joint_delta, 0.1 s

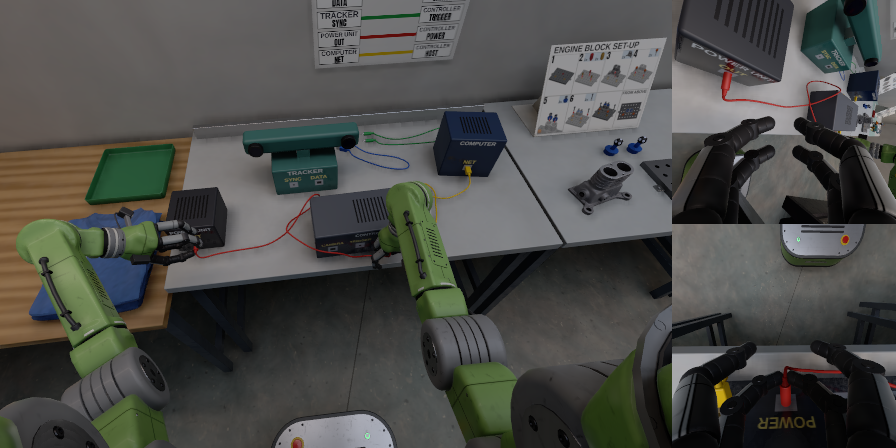R joints 1 -10 62 39 35 -108 -58, 517 -202 893, 2 0 -100, -4 100 0, 59, tips 18 -38 147, 18 38 147, -18 9 143, -18 -8 143. L joints 34 -5 57 47 90 -123 125, 543 290 1014, 36 -63 -69, 16 -69 71, 20, tips 18 18 146, 18 -18 147, -18 -18 146, -18 18 147. Torso joints 834. Base. Head -6 55. Camera 105 -7 1670, 57 -6 -82, -11 -99 0

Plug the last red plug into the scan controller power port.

R500493505505501499502501t500500500i500500500m500485492r500516492 L501497502502501499501499t500500500i500501500m500500500r500500500 E500500
